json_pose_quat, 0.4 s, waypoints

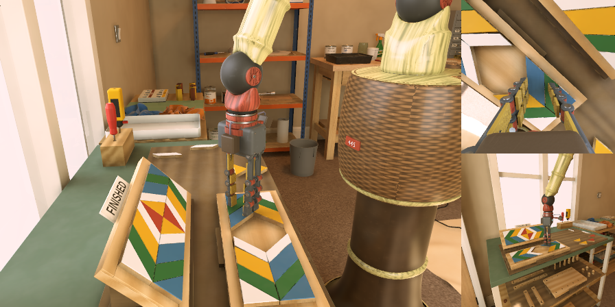R 592 129 67, 0 0 -100, 51 -86 0, 39. Base. Camera 837 759 445, -31 -88 -37, -94 34 -1
{"arm": {"position": [0.592, 0.129, 0.067], "rotation": [0.001, 0.964, 0.264, 0.001], "gripper": 0.039}, "base": [0.000, 0.000, 0.000]}

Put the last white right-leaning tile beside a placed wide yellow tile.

{"arm": {"position": [0.617, -0.027, 0.076], "rotation": [0.000, 0.989, 0.149, -0.002], "gripper": 0.029}}
